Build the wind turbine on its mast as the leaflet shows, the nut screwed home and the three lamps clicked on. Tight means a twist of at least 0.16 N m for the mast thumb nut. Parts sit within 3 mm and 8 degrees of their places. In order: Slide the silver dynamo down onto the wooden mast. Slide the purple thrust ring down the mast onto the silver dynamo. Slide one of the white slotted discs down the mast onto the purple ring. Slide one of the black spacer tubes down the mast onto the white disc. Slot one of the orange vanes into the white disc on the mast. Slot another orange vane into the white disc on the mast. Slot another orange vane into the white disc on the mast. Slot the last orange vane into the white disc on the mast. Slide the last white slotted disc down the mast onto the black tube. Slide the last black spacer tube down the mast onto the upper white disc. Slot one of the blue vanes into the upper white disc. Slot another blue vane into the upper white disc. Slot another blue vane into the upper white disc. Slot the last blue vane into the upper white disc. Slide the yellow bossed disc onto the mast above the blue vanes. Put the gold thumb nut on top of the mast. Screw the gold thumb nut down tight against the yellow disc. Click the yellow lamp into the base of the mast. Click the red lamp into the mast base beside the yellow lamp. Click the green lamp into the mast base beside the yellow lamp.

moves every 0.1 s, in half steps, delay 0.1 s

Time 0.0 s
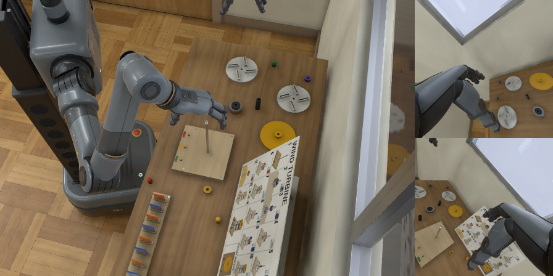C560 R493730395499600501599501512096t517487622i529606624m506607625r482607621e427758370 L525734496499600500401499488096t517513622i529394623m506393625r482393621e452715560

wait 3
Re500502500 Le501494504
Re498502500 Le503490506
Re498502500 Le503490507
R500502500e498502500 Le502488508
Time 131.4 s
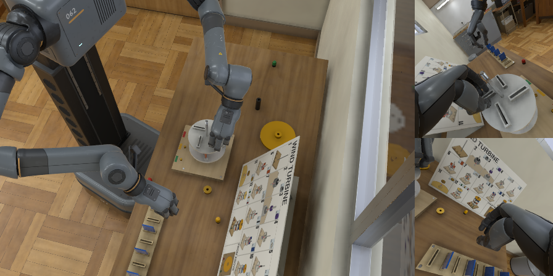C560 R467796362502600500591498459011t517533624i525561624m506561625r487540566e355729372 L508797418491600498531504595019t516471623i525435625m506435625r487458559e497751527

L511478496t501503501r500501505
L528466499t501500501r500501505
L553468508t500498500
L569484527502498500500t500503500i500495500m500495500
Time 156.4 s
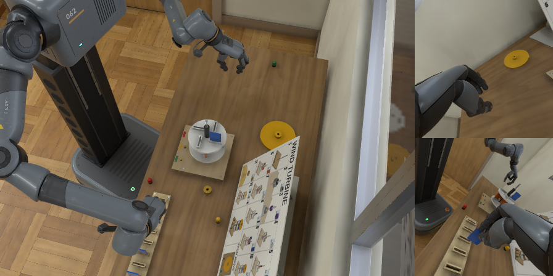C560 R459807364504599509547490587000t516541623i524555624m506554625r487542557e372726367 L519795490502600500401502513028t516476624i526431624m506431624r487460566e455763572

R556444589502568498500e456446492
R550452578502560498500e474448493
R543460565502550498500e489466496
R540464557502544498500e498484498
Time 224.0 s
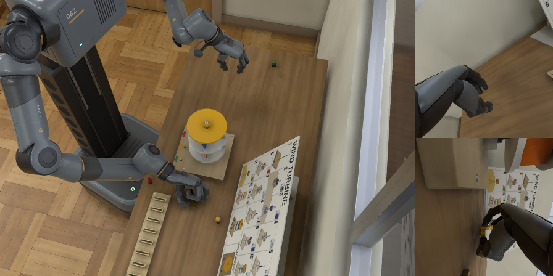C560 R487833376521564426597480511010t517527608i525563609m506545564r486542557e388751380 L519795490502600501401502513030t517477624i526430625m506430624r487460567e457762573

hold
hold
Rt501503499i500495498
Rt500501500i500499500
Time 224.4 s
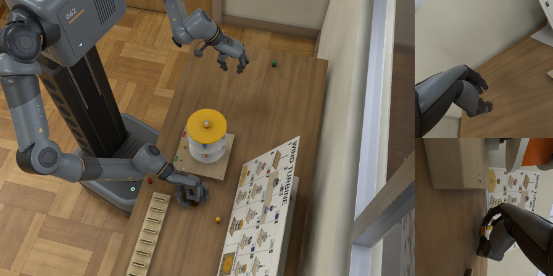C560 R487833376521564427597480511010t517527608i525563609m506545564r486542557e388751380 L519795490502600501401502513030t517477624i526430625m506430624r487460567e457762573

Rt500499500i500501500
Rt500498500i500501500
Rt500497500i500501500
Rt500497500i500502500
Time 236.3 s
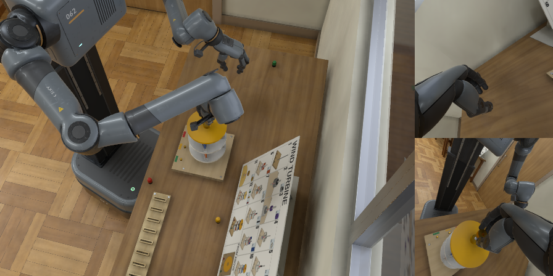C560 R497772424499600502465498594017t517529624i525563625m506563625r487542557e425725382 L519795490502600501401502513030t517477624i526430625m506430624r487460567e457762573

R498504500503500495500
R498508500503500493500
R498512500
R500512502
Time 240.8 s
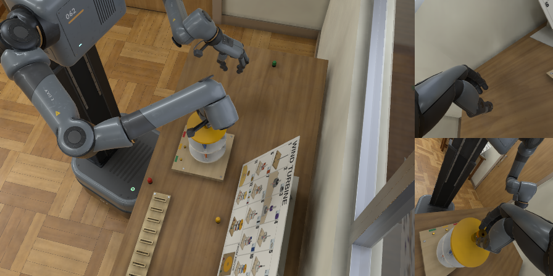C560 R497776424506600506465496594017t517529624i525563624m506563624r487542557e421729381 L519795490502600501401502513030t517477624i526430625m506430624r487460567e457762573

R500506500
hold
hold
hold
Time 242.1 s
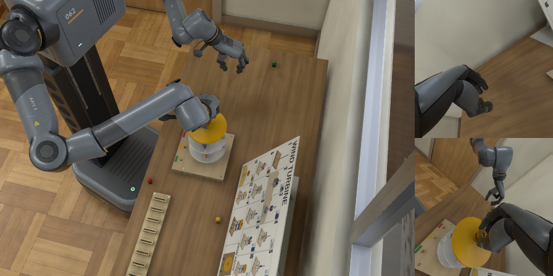C560 R497778424508600499545497589017t516528624i525562624m506562624r486543557e400733372 L519795490502600501401502513030t517477624i526430625m506430624r487460567e457761573

R505506503502588498500
R507506503502588500500
R506506501502588498500
R506506501500590498500t504527490i499488496
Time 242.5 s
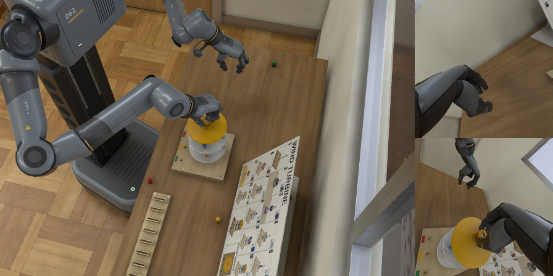C560 R498778424506600495590496544017t515528624i525562624m506562624r486543557e394741375 L519795490502600501401502513030t517477624i526430625m506430624r487460567e457762573

R506506501500590500500
R506506499500590500500
R506506499498590500500
R506506499498590500500
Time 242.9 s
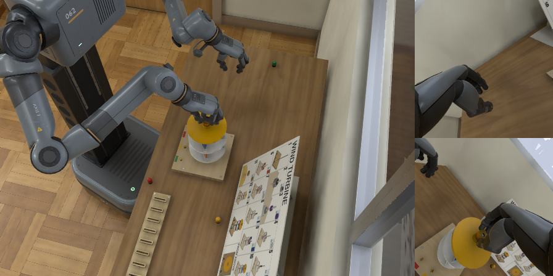C560 R498778424502600492598496480017t515528623i525562624m506562624r486543557e400753385 L519795490502600501401502513030t517477624i526430625m506430624r487460567e457762573

R506506499498584500500
R504506499498554498500t506527491
hold
hold
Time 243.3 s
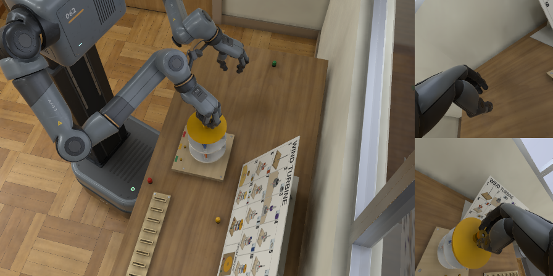C560 R498778424499600491578495437017t514528623i525561624m506562624r486543557e408757394 L519795490502600501401502513030t517477624i526430625m506430624r487460567e457762573

hold
Rt504521494i499492497m500490496
Rt501507499i500497499m500497499
Rt500499500i500501500m500501500
Rt500499500i500501500m500501500
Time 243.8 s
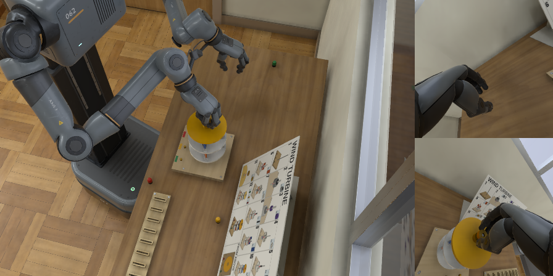C560 R498778424499600491578495437020t515526624i525562624m506563624r486543557e408757394 L519795490502600501401502513030t517477624i526430625m506430624r487460567e457762573

Rt500499500i500502500m500502500
Rt500499500i500502500m500502500
Rt501496499i501506500m500506499r500499501
Rt502490499i501511500m500511499r500499505
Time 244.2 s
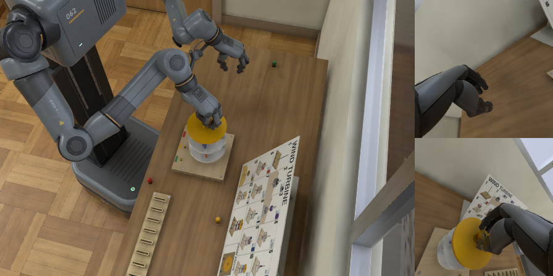C560 R499779424499600491578495437026t515524624i525565624m506567624r486543557e408757394 L519795490502600501401502513030t517477624i526430625m506430624r487460567e457762573

Rt502486499i501516500m500515500r500497507
Rt501485500i502517501m500517501r500498507
Rt500485501i502517501m500517501
Rr500500503
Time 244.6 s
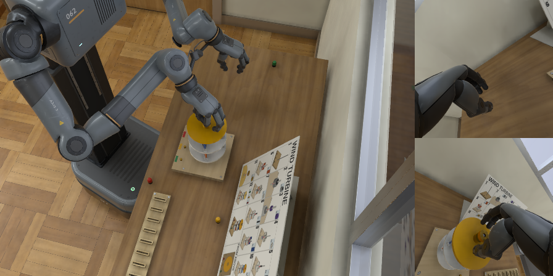C560 R499779424499600491578495437064t516506624i527586625m506587625r487540565e408757394 L519795490502600501401502513030t517477624i526430625m506430624r487460567e457762573

hold
hold
R502500498
R514496487
R528494476
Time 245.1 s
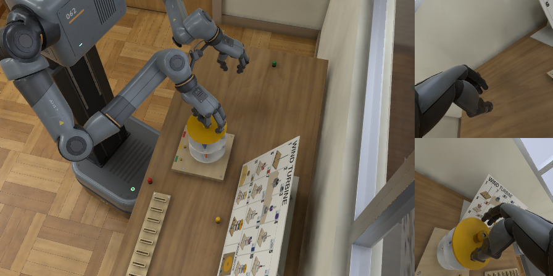C560 R499779424499600491578495437075t516501624i528592625m506593625r487540567e408757394 L519795490502600501401502513030t517477624i526430625m506430624r487460567e457762573

R536496485500494500500
R536500499502488500500
R533500502502486500500
R528498497500486500500t502504500
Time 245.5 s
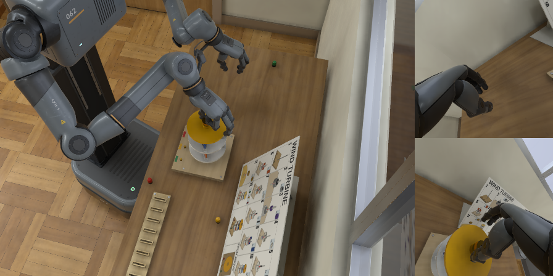C560 R506778421499600492581496441079t516496623i528592625m506593625r487540567e412755394 L519795490502600501401502513030t517477624i526430625m506430624r487460567e457762573

R524498487500486498500t501507500e503484485
R519500482500484498500t500509501
R510500478500484500500t497510501
R499502476500484500500t495509501
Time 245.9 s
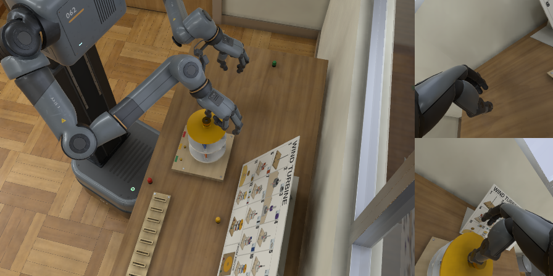C560 R511778420500600492587496451079t523497623i528592625m506593625r487540567e412752391 L519795490502600500401502513030t517477624i526430625m506430624r487460567e457761573

R491502473500484500500
R483506475500484500500t491507500 L499498494500500500500
R476508482500484500500t488501500
R473506495500482500500t487493499 L497498494
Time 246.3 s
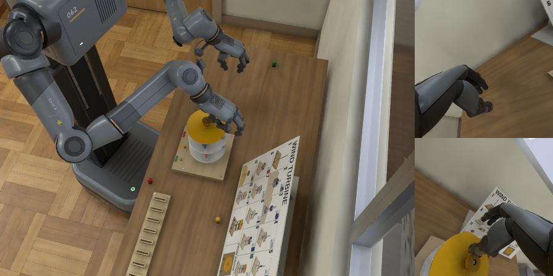C560 R510778417502600492591495459062t523514624i528592625m506593625r487540567e408751388 L519795490502600500401502513030t517477624i526430625m506430624r487460567e457761573

R474504511500482500500t489488499
R478504525500482502500t493485498 L496498503
R488504531500482502500t498485499 L499500506
R498502531500484500500t501488499
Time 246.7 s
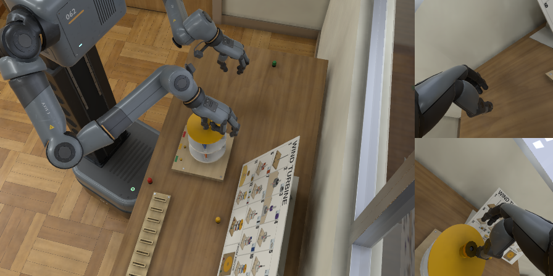C560 R506778419502600493596496471070t508505623i528592625m506593625r487540567e404752386 L519795489502600500401502513030t517477624i526430625m506430624r487460567e457761572

R508502531502486500500t503492499 L500500502
R514500528502486500500t506497500
R518498521500484500500t508501501 L500500502
R523498516500484498500t510505502
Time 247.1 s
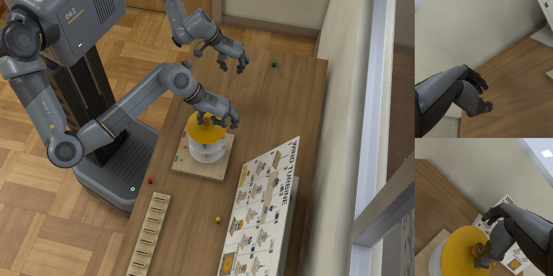C560 R507779424502600493598496482084t508492621i528592625m506593625r487540567e406751387 L519795490502600501401502513030t517477624i526430625m506430624r487460567e457761573

R527498505502486498500t509509502
R527500495502486500500t506512502
R519500482500486500500t501512501 L504502497
R508500476500486500500t497510501
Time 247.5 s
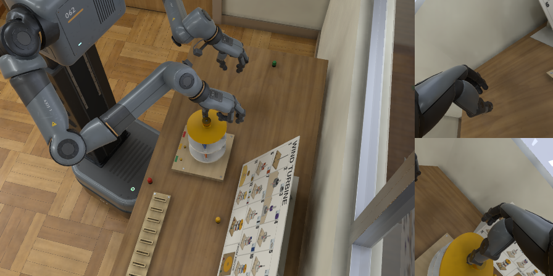C560 R512778426503600494600496493079t524496623i528592625m506593625r487540567e408749386 L519795491502600500401502513030t517477624i526430625m506430624r487460567e457761573

R495502473500486500500t496509501 L499500494
R487504474500484500500t493505500
R480504481500482500500t491497500 L499498494
R475506489500482500500t490491500
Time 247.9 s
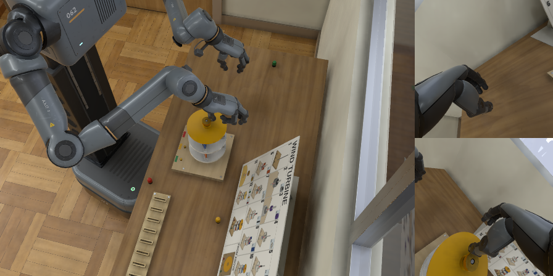C560 R512778423504600495600496503061t526515624i528592625m506593625r487540567e405747383 L519795490502600500401502513030t517477624i526430625m506430624r487460567e457762573

R473506499500484500500t487485499
R471508510500484502500t489479499e483492487
R473506519500484502500t494475498 L496498501
R477504529500484500500t499475498
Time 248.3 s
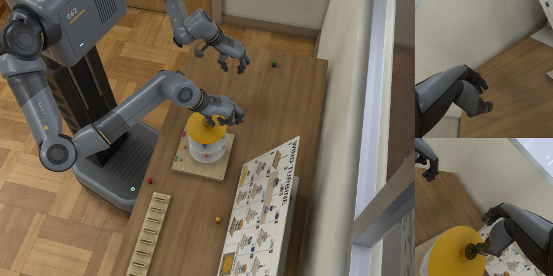C560 R508778423504600496599496515065t508511623i528592625m506593625r487540567e401746380 L519795489502600500401502513030t517477624i526430625m506430624r487460567e457762572

R490502534500484500500t502484498 L499500504
R504502532500484500500t505493499
R515500524502486500500t507506502 L503500504
R517500515502486502500t508511503
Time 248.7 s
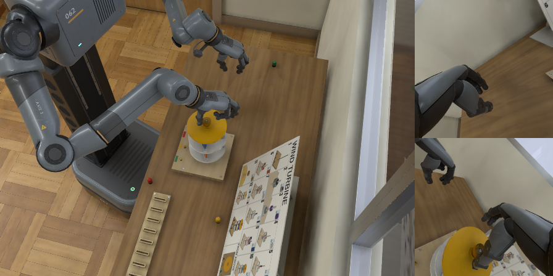C560 R506778429505600496596496526087t510488621i528592625m506593625r487540567e403745380 L519795490502600500401502513030t517477624i526430625m506430624r487460567e457761573

R520500508500484500500t507515503
R523500502500484500500t503517502
R523502491500484500500t498517502
R519502480500484500500t496514501 L504504497
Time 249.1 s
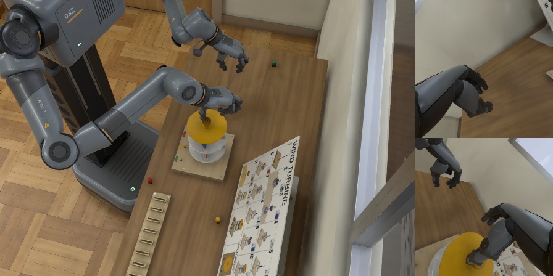C560 R509778432504600498593497537078t525497623i528592625m506593625r487540567e407743381 L519795490502600500401502513030t517477624i526430625m506430624r487460567e457761573

R507502472500484500500t494510500
R495502473502484498500t492503500
R484502479502486498500t491498500 L497498496
R475502487500486500500t491492500 L498498498
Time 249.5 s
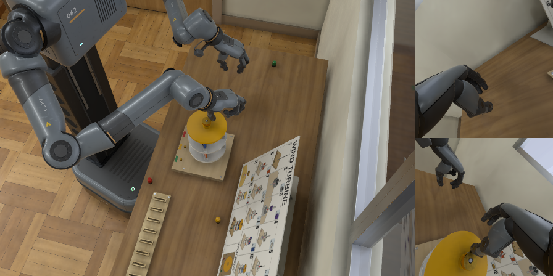C560 R511778428506600499588496547061t520515624i528592625m506593625r487540567e406741378 L519795490502600500401502513030t517477624i526430625m506430624r487460567e457761573

R473504495500484502500t494487499
R470504502500484502500t498482499
R469504510500484502500t501480499
R473504518500486502500t503481499
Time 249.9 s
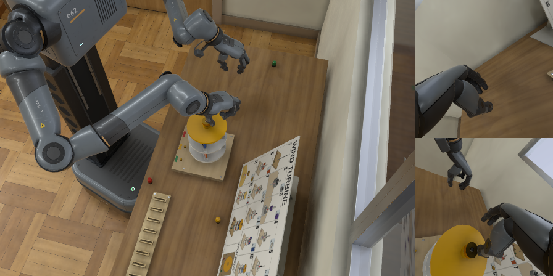C560 R507778427506600499582496557065t507510623i528592625m506593625r487540567e403739376 L519795490502600500401501513030t517477624i526430625m506430624r487460567e457762572

R481502518t506487499
R492500512500498500500t509494500 L499498504
Rt510499501
Rt505506502
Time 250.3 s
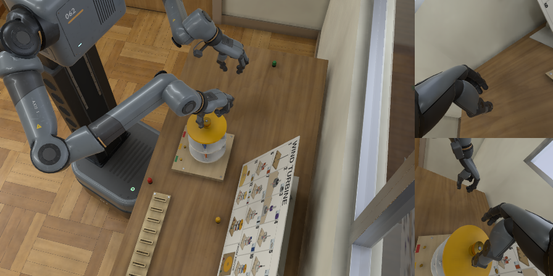C560 R503778430505600499579496561083t515493622i528592625m506593625r487540567e402739376 L519795490502600500401502513030t517477624i526430625m506430624r487460567e457761572

Rt501508502
Rt499509501
R499500506500496500500t499509501
R501500518500490502500t499509501
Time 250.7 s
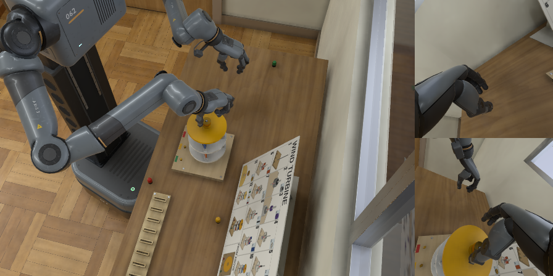C560 R503778430505600499579496561079t517497623i528592625m506593625r487540567e402739376 L519795490502600501401502513030t517477624i526430625m506430624r487460567e457761573

R507500525500486502500 L502502502
R511500526502486500500t500511501
R518498519502486500500t498513501
R523500512500484500500t496514501
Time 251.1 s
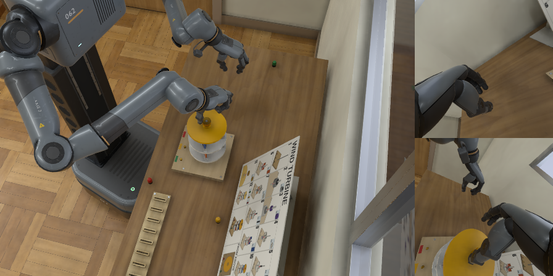C560 R503779434504600500573497568080t520496623i528592625m506593625r487540567e406738377 L519795490502600500401502513030t517477624i526430625m506430624r487460567e457761573

R524500499500482498500t494513501
R522502488500482498500t491509500
R516502479500484500500t491503500
R504500477500484500500t494497500 L499500496
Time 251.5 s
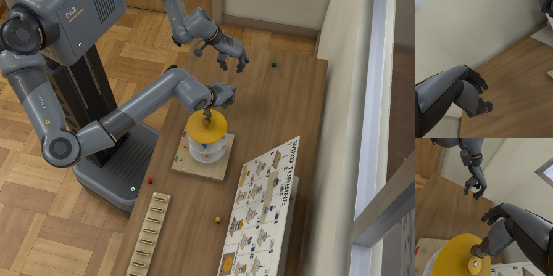C560 R507779435504600501565497576063t517512624i528592625m506593625r487540567e410737378 L519795490502600500401502513030t517477624i526430625m506430624r487460567e457761573

R492500479500484500500t497494500
R484500483500484500500t499492499 L498498498
R479502486500484500500t501489499
R474502491500486502500t503487499
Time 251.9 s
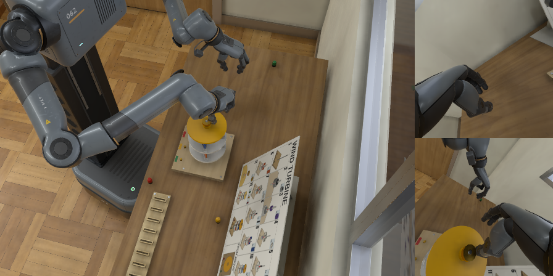C560 R506779431504600501556497583064t511511624i528592625m506593625r487540567e409735377 L519795490502600500401502513030t517477624i526430625m506430624r487460567e457762572

R471502499500486502500t505487499
R469502510500486502500t507490500
R471500520500486502500t509493500e497494494 L496498503
R481498526500486502500t507499501 L499498504
